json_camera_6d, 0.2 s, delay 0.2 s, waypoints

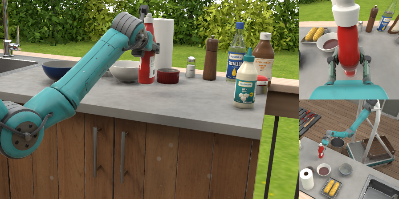R -5 -166 1208, 23 9 97, 97 11 -24, 49. Camera 1232, 4 -96 -27
{"arm": {"position": [-0.005, -0.166, 1.208], "rotation": [0.125, -0.990, 0.065, 0.965, 0.106, -0.240], "gripper": 0.049}}

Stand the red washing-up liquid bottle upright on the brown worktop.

{"arm": {"position": [-0.034, -0.161, 1.206], "rotation": [0.107, -0.992, 0.071, 0.981, 0.093, -0.171], "gripper": 0.035}}
